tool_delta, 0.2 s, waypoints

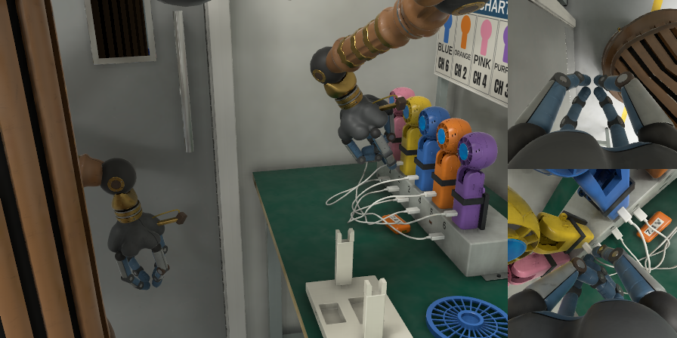R 308 473 1181, 54 84 7, -83 54 -11, 0, tips 0 35 114, 11 2 180, -1 -7 139, -11 2 181. L -274 716 1075, 13 99 9, 82 -6 -57, 16, tips 0 18 179, 18 0 178, 0 -18 179, -17 0 178. Base. Camera 1386, -1 38 93, 100 4 0

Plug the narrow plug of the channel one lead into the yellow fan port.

R500502499500500500500t500499505i496497497m500495491r507495496 L499500500500500500499t500500500i500500500m500500500r500500500 B500500500
